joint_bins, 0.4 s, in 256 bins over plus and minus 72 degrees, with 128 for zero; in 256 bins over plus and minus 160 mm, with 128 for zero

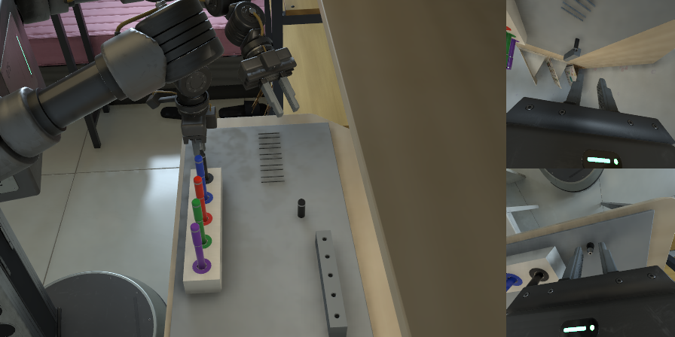R joints 113 2 -119 110 -57 12 -152, 445 -43 936, 0 0 -100, 20 98 0, 30. L joints 83 18 -80 83 -38 6 78, 630 -88 1051, 20 -85 -49, 97 23 0, 26. Torso joints 720. Base. Camera 382 -942 1742, 14 70 -70, 97 -24 -4

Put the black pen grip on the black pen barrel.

127 128 127 127 128 128 127 0 128 128 128 128 128 128 128 61 128 128 128 128
